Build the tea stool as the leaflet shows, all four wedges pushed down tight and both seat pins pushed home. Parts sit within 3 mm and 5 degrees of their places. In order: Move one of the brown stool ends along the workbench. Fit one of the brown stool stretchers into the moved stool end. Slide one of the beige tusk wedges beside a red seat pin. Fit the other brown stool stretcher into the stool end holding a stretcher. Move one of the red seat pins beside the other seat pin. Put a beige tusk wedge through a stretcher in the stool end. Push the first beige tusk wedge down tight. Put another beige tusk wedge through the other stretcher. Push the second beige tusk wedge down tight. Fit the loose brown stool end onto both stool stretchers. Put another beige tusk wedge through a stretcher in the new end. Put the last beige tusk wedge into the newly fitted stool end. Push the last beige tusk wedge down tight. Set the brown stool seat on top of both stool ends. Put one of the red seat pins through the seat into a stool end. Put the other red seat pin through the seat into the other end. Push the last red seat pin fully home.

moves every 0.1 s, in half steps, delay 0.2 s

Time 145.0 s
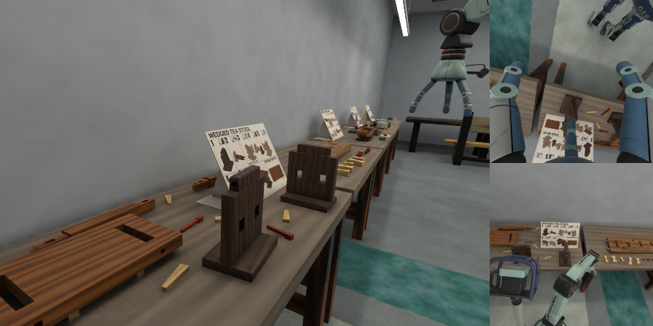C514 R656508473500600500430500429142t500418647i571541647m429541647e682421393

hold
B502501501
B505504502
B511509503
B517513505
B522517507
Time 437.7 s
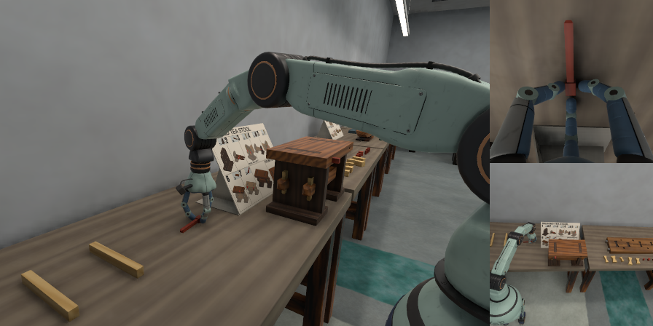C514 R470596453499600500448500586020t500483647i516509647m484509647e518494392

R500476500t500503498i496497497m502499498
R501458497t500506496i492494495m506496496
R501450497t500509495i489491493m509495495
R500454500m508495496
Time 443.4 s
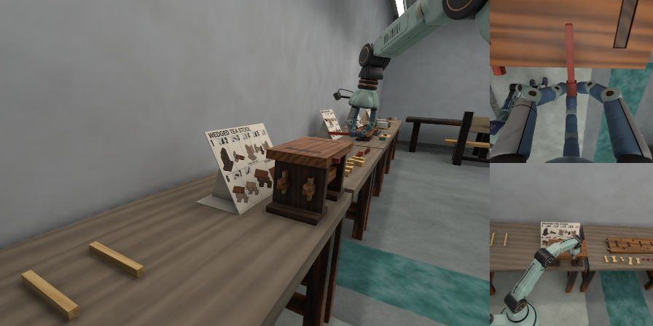C514 R604531491493599508587503549011t500485647i514508646m492505644e620448403

B473472500
B477476500
B481480500
B484483500
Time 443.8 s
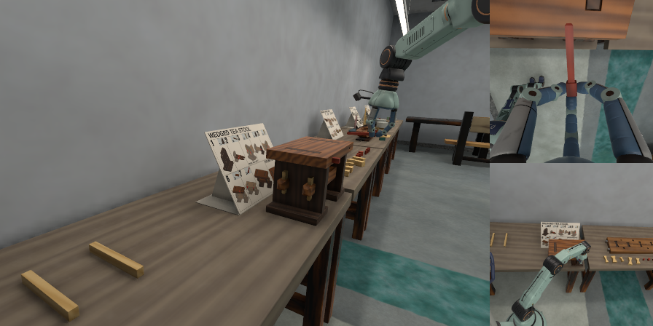C514 R622531495492599508587503549011t500485646i514508646m492505644e637448407

B488487500
B492492500
hold
hold
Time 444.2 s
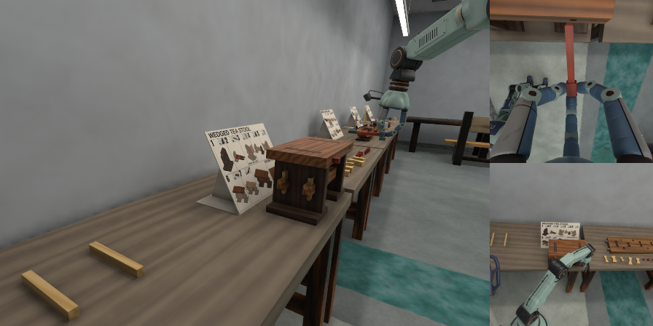C514 R630531498492599508587503549011t500485646i514508646m492505644e645448409

hold
hold
hold
hold
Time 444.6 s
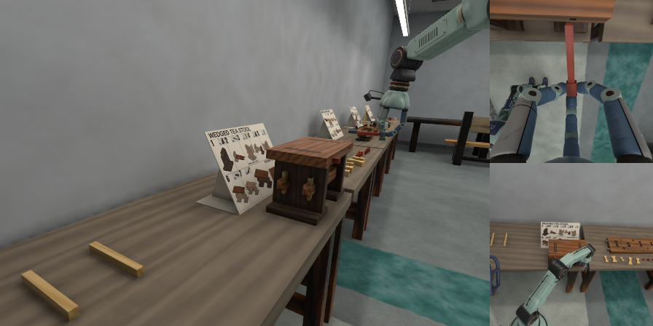C514 R629531497493599508587503549011t500485646i514508646m492505644e645448409

hold
R497526502
R494552506
R491562508
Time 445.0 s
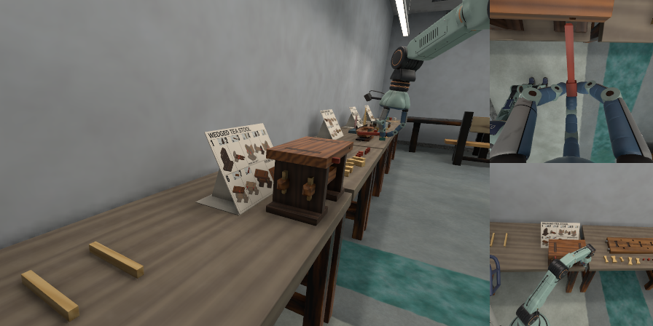C514 R629533497493599508587503549011t500485646i514508646m492505644e645449410

R488560508500498500500
R491548504
R492532503500500500500
R496516500
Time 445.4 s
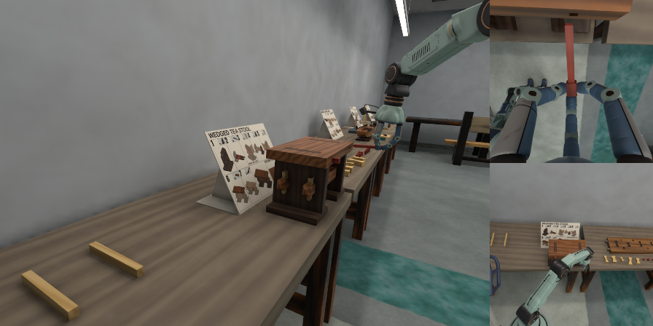C514 R627545499493599508587503549011t500485646i514508646m492505644e644453413

hold
R500500500t501509496i492491495m500498499
hold
hold
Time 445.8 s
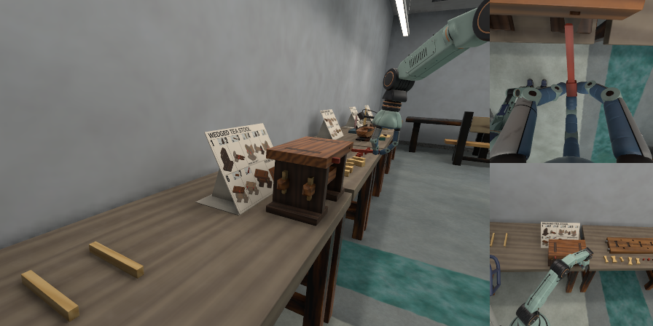C514 R627548499493599508587503549011t500485647i514508646m492505644e643455414

R498498501499504503500
R494498502499506506500
R494498502500506507500
R495498503500508507500t501509496i491490495m502499500
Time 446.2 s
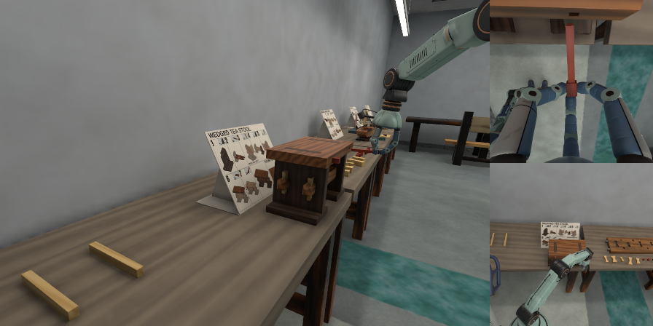C514 R626547499491599508588504548011t500485646i514508646m491504643e643455415

R495498503
R493500504499504503500
R493500504
R493500504
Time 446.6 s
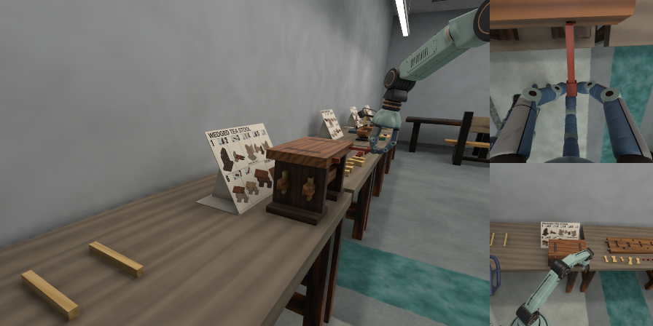C514 R625547500487599508590508543011t500485647i514508647m491504644e644455415

R491500504
R491500504
hold
hold
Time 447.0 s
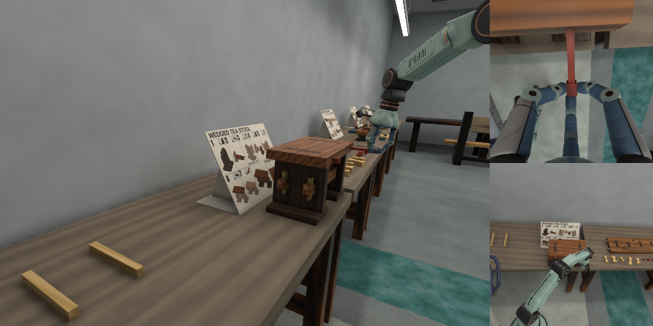C514 R623547501487599508590508543011t500485647i514508647m491504644e643456416

hold
Rt501509496m502500499
hold
hold
hold
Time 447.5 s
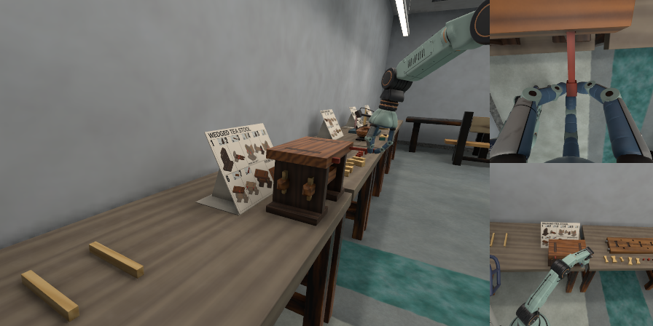C514 R623547501487599508590508543011t500485647i514508647m491504644e643456416

R490502507
R478502514
R473500517500498500500
R473500517
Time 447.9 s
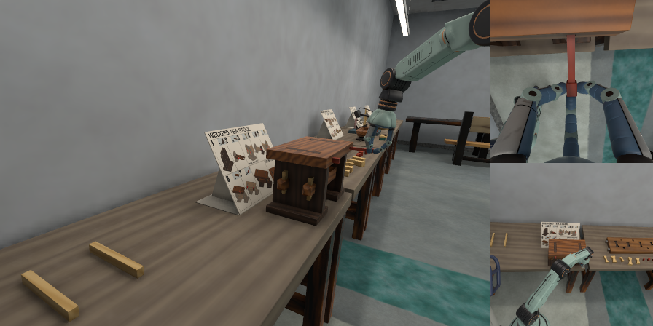C514 R620547502487599508590508543011t500485647i514508647m491504644e642458417

R472500516503498501500t501510496i492489494
R472500516
R476498515
R482498512500498500500t501508496
